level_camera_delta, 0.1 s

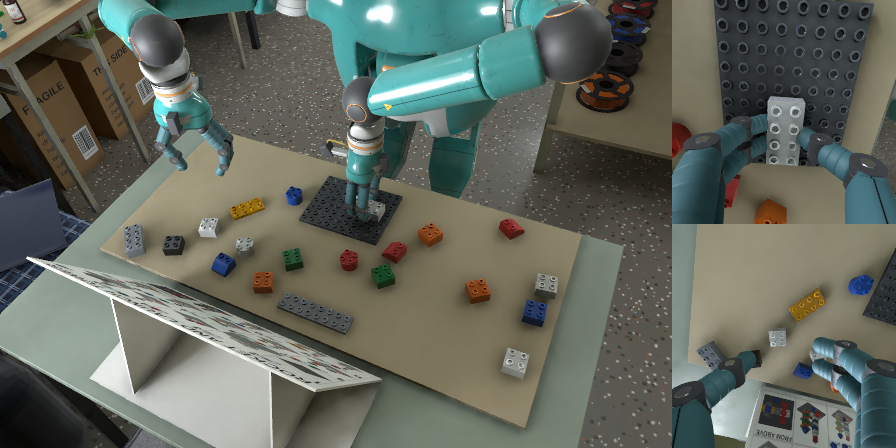R -286 626 713, 0 100 0, 99 0 -12, 54, tips 0 -36 146, 12 35 146, -12 35 146. L -5 748 708, -3 100 0, 43 1 90, 21, tips 0 19 144, 12 -18 146, -12 -19 146. Base. Camera 784, -6 75 66, 100 8 0

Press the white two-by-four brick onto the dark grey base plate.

R500500500500500500501t500500500i500500500m500500500 L500500500500500500485t500498499i500502500m500501500 B500500500
